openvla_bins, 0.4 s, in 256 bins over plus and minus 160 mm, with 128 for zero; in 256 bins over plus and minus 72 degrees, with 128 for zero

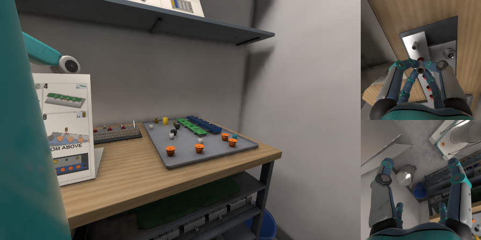R 401 67 26, 0 97 26, -64 -20 74, 126, tips 0 -73 123, 72 0 123, 0 72 123, -72 0 123. L -405 18 536, 1 96 26, -80 -15 58, 15, tips 0 14 123, 14 0 122, 0 -15 123, -15 0 123. Base. Head 50 15. Camera 1118, 0 -97 -26

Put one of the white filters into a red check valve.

128 128 128 128 128 128 255 128 128 128 128 128 128 128 128 128 128 128 128 128 143 133 128 128 128 1 128 128 128 128 128 128 128 128 128 128 128 128 128 128 128 128 128
